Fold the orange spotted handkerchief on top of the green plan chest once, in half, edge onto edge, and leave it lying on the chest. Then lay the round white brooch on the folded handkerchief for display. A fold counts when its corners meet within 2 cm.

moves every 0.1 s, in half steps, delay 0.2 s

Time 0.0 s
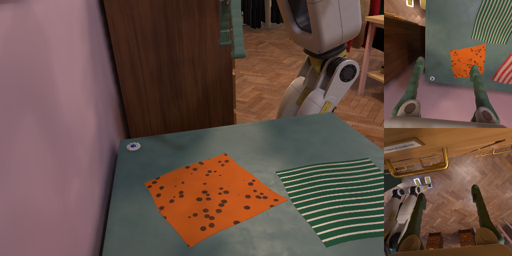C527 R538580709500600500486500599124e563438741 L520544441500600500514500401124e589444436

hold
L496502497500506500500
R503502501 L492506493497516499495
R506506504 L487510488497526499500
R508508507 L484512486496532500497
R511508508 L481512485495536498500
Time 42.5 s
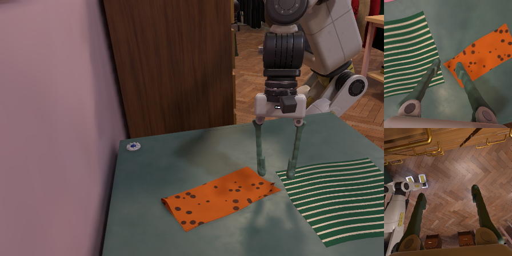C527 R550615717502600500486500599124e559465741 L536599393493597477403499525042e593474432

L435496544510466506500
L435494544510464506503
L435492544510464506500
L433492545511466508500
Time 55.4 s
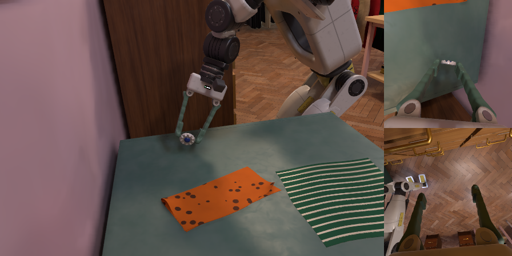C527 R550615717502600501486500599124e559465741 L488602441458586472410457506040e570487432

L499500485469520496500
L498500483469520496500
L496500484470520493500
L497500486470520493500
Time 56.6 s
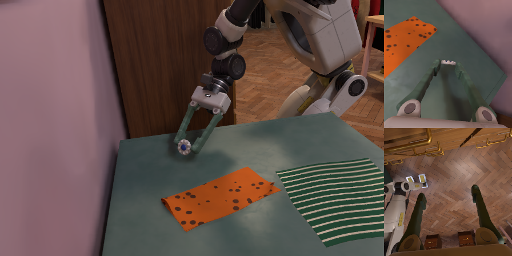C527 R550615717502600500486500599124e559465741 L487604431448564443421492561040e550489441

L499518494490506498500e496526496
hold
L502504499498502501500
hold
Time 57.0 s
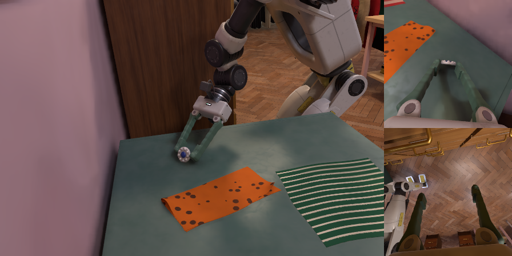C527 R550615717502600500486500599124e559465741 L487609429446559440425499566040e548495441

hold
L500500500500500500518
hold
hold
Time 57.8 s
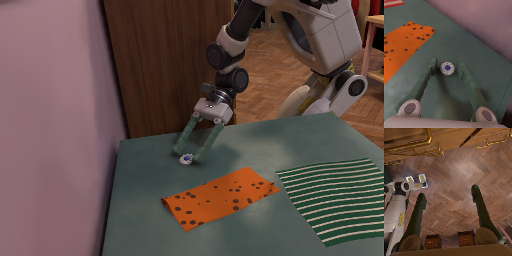C527 R550615717502600500486500599124e559465741 L487609429445558440426500567058e548496441

L500500500507504492500
L500498500514508484500
L498496501519512479500
L499498503522514478500
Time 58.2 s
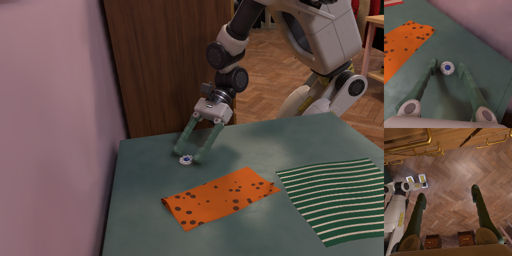C527 R550615717502600500486500599124e559465741 L487609429446561442427500568058e549494440

L497498504523516475500
L496498502522516473500
L497500499522516473500
L496502500520516472500
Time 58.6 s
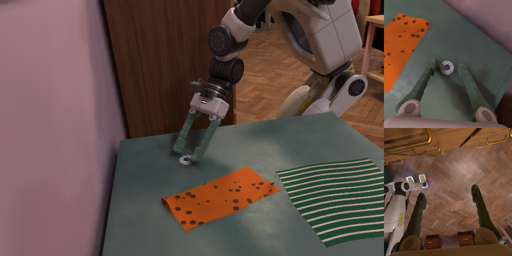C527 R550615717502600500486500599124e559465741 L486609429453577457434501575058e560487436

L496504500519514470500
L496504497519514470500
L496504497517516471500
L497502499518516473500
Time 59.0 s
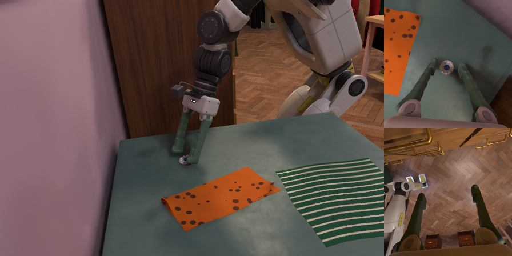C527 R550615717502600500486500599124e559465741 L486609429467591475444502583058e562483437

L497500499516514474500
L500502500513512478500
L501504502512508483500
L503506501507506487500
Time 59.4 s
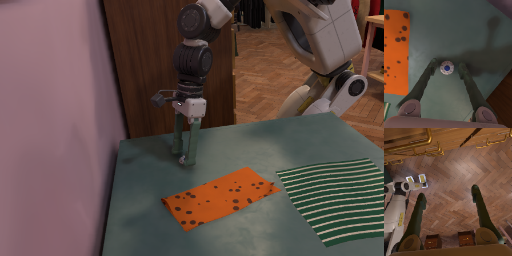C527 R550615717502600501486500599124e559465741 L485610429484598490454501589058e554483441

L505508502505506488500
L506508504504504491500
L507508505503502492500
L508508503503502492500
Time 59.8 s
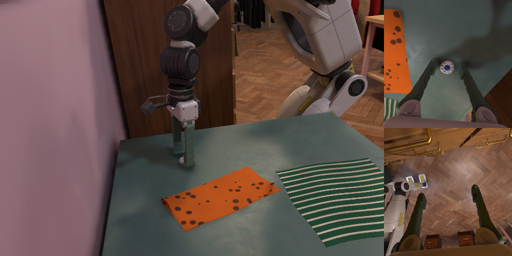C527 R550615717502600500486500599124e559465741 L486611429495600498459500591058e548485445

hold
hold
L503504501500500500479
hold
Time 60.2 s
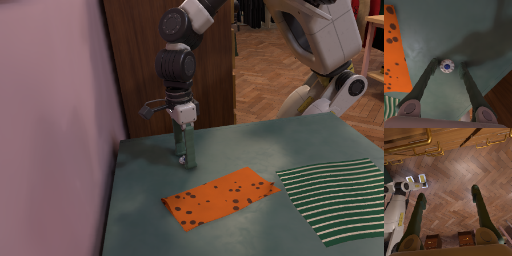C527 R550615717502600500486500599124e559465741 L486612430500600500461500592058e545486446

hold
hold
L502504499
hold
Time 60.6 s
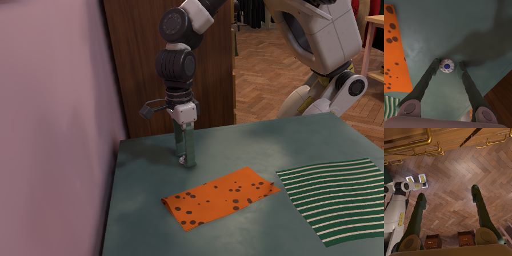C527 R550615717502600500486500599124e559465741 L487612430500600500461500592041e545486446

hold
hold
hold
L501506497502500499518
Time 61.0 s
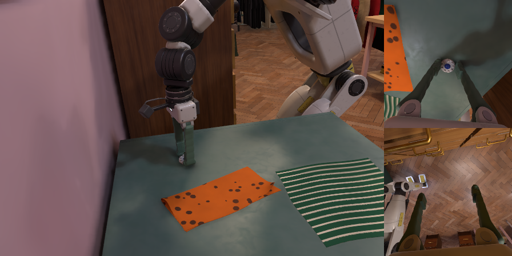C527 R550615718502600500486500599124e559465741 L487611430500600500461500592038e545486446

L501504497
L501502497
L501500497499500503500
L499496498496502511500
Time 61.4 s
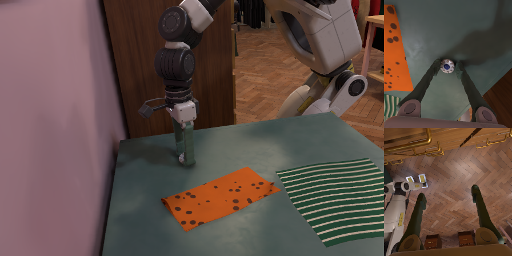C527 R550615717502600500486500599124e559465741 L487611430500600500461500592045e545486447

L497494499493504517500
L496494500492506524500
R500500500 L493496499491508527500
L493498499490508530500
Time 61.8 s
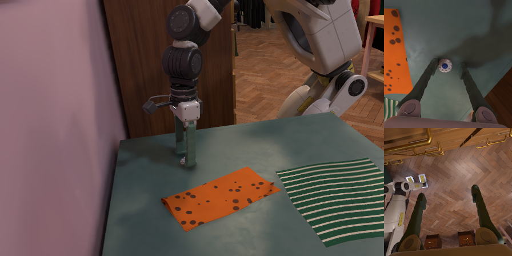C527 R550615717502600500486500599124e559465741 L486611430491600496463500593056e549484444

L493496499490506530500
L496496500492504524500
L496498500494504519500
L496506500496502511500
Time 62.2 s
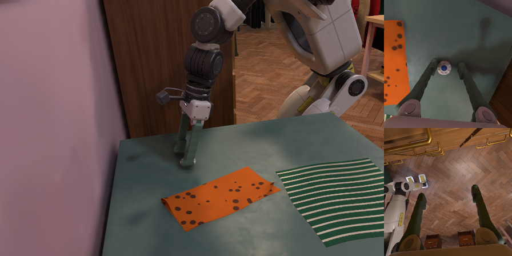C527 R550615717502600500486500599124e559465741 L485610429470595490468500595056e562483437

L500514500498500505500
L501512502
hold
hold
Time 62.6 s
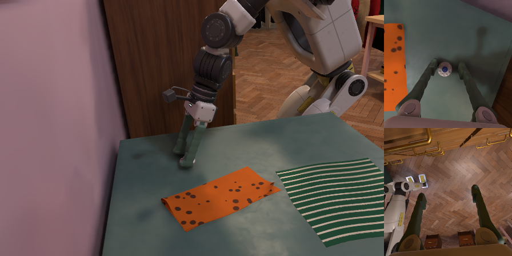C527 R550615717502600500486500599124e559465741 L484611430463592488469500595056e566485434

L502502495500494500500
L504500494500486500490
L505502493500484500494
L504504494500486500500
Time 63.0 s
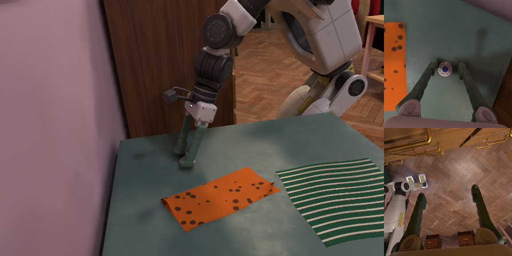C527 R550615717502600500486500599124e559465741 L485611429463592487466500594056e566485434

L503506496
L503506496501496497500
hold
L504506498500500500489
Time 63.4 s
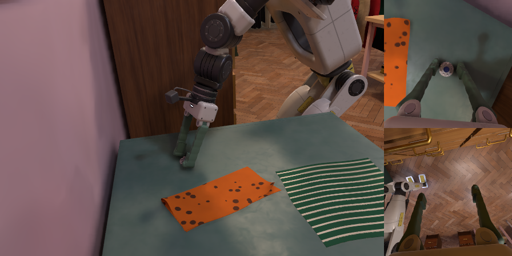C527 R550615718502600500486500599124e559465741 L485611428464592484459500591050e566486434

L504506498500500500500
hold
hold
hold
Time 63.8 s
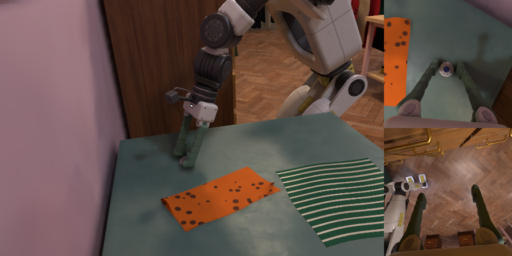C527 R550615717502600500486500599124e559465741 L485611428464592483458500591048e566485434

hold
hold
hold
L509492495502504499500
L520480486502508499500
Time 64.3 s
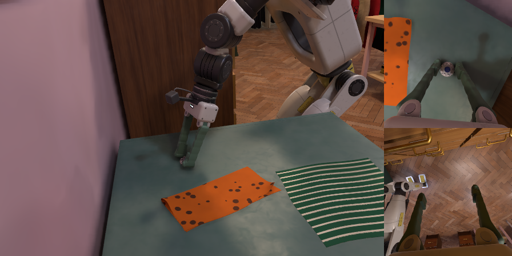C527 R550615717502600500486500599124e559465741 L485611428464592483458500591040e566485434

L534476469500514500500
L551484459500520500500
L561494451500526500500
L565498447500528500500
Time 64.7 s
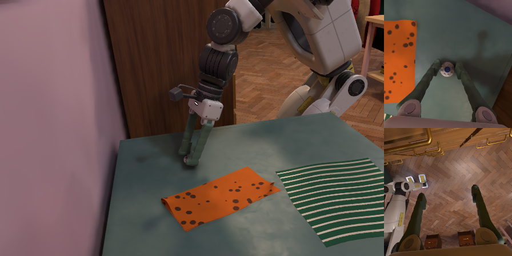C527 R549615717502600500486500599124e559465741 L490608424464592486464500593040e573484432

L568500448500528500500
L568500448500528500500
L568498448500528500500
L568500448499528498500
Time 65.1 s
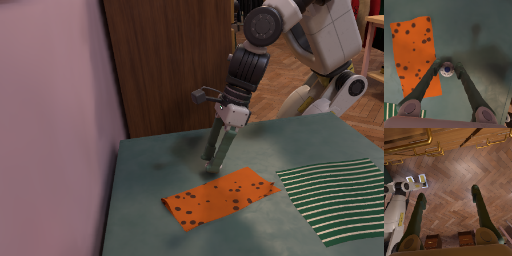C527 R550615717502600500486500599124e559465741 L504607413461592494483500599040e593488426

L562502451499526498500
L554504457499522498500
L543508469500514500500
L530512480500508500500
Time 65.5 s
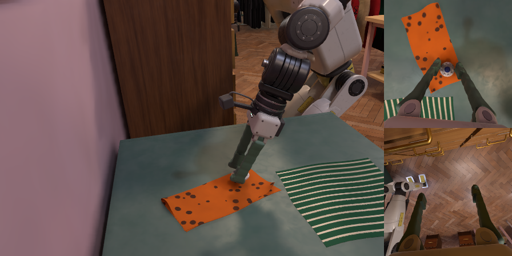C527 R550615717502600500486500599124e559465741 L519607402461592502505500600040e602486426

L523514488
L517514494
L510508497
hold
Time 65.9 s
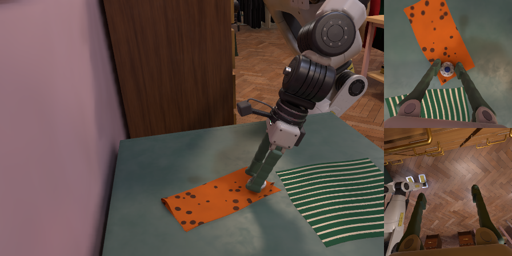C527 R550615717502600500486500599124e559465741 L526609397461592505513500599040e604486426

L500500500
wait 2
L504498498
L507494496
L507496496
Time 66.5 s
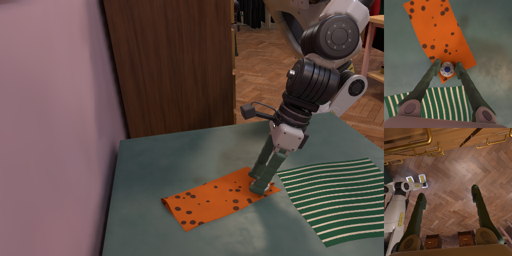C527 R550615717502600500486500599124e559465741 L527610397461592505512500599040e605486426

L505500497
L503506496
L501508497
hold
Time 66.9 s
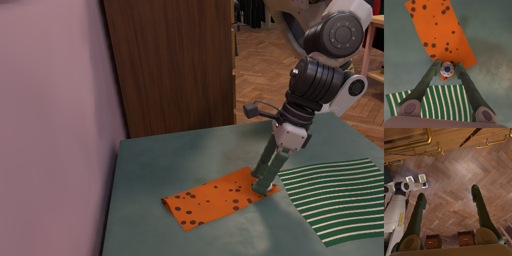C527 R550615717502600500486500599124e559465741 L529610396461592505512500599040e605485426

hold
hold
L500502500500500500512
hold
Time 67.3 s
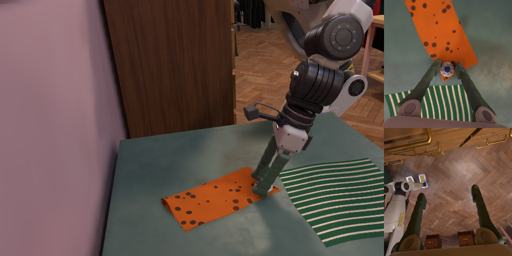C527 R550615717502600500486500599124e559465741 L529610396461592505512500599040e605486426

hold
hold
L501498502
L501478502
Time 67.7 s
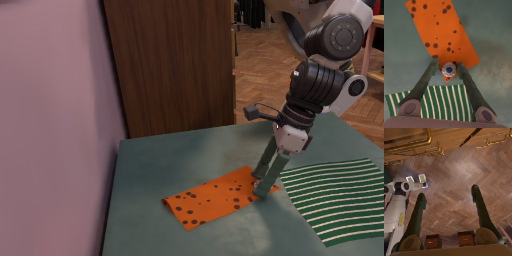C527 R550615717502600500486500599124e559465741 L529610396461592505512500599052e605486426

L500454500
L502440504
L505438511500500500530
L513430521
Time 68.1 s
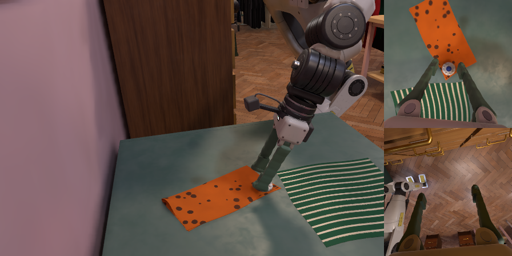C527 R550615717502600501486500599124e559465741 L529604396461592505512500599052e606482428

L519422533500500500540
L525422541500500500540
L526426543502500499540
L521438537502502499540
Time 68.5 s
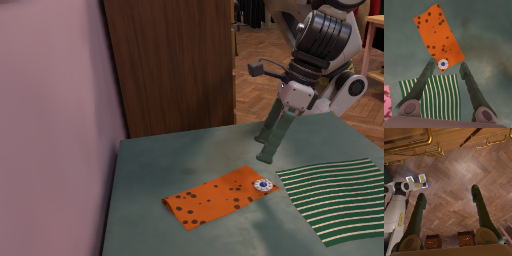C527 R550615717502600501486500599124e559465741 L532588401461592504512501599074e610469434

L515454526502502499529
L509478513
hold
hold
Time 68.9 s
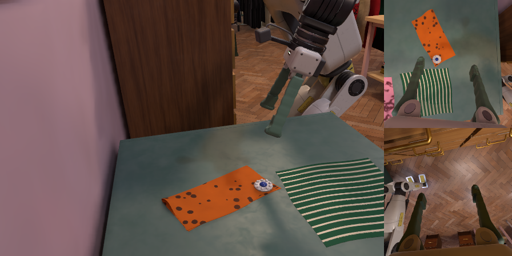C527 R550615717502600500486500599124e559465741 L537576409461592504512501599124e616457442

hold
hold
hold
hold
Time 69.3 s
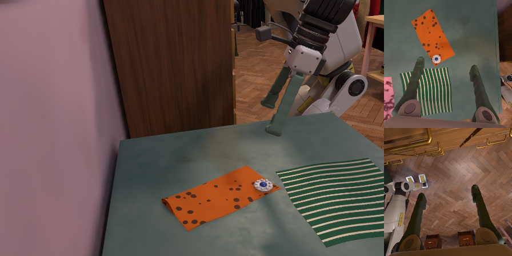C527 R550615717502600500486500599124e559465741 L537576409461592505513500599124e617457443

hold
hold
hold
hold
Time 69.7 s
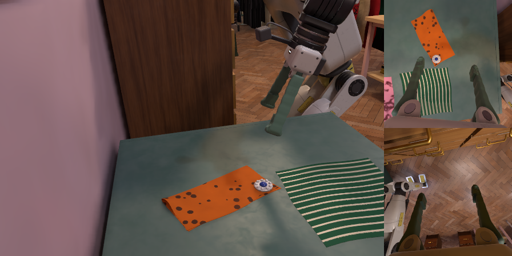C527 R550615717502600500486500599124e559465741 L537576409461592505513500599124e617457443

hold
hold
hold
hold
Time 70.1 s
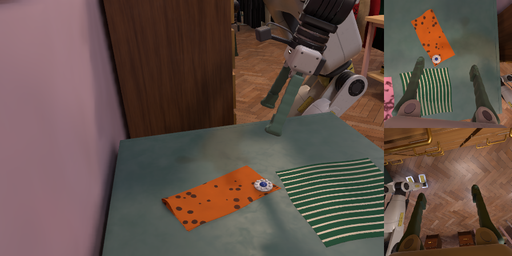C527 R550615717502600500486500599124e559465741 L537576409461592505513500599124e617457443

done
